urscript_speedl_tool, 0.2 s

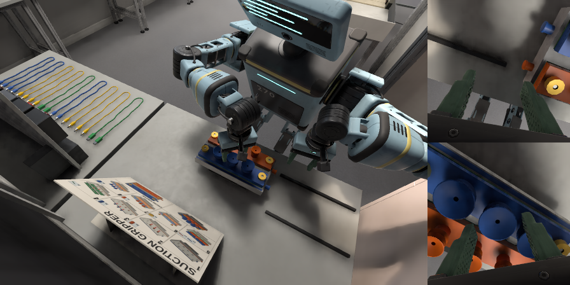R 88 583 357, 0 100 0, -96 0 -27, 56. L 308 571 324, 0 100 0, -93 0 36, 56. Base. Camera 729, 3 82 58, 100 -3 0

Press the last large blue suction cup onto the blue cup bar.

speedl(in_tool([-0.067, 0.047, -0.174, -0.05, -0.03, 0.00]), a=5) # right
rq_move(125) # right
speedl(in_tool([0.000, 0.000, 0.000, 0.00, 0.00, 0.00]), a=5) # left
rq_move(125) # left
set_base([0.000, 0.000, 0.00])
